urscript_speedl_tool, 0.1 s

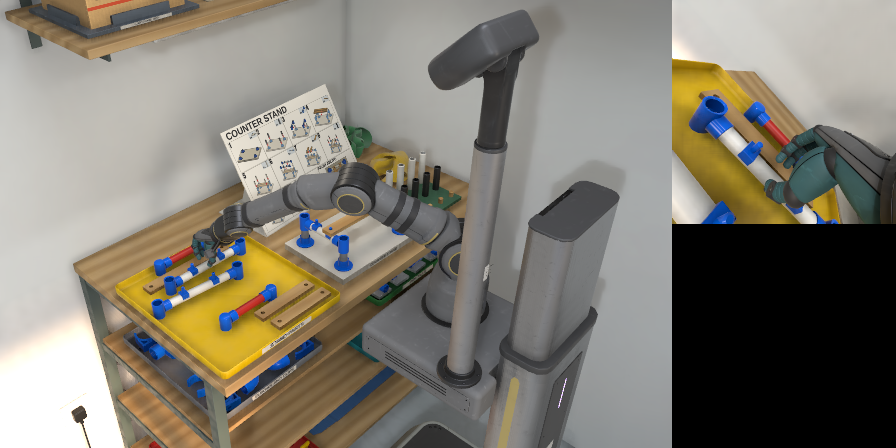R -326 1053 1380, -10 99 9, -72 -14 68, 25, tips 13 22 103, 18 58 105, 3 61 105. Base. Camera 1097, 0 57 82, 100 0 0

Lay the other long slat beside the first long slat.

speedl(in_tool([0.000, 0.000, 0.000, 0.00, 0.00, 0.00]), a=5)
rq_move(153)
set_thumb([0.000, 0.000, 0.000])
set_index([0.000, 0.000, 0.000])
set_middle([0.000, 0.002, -0.012])
set_base([0.000, 0.000, 0.00])
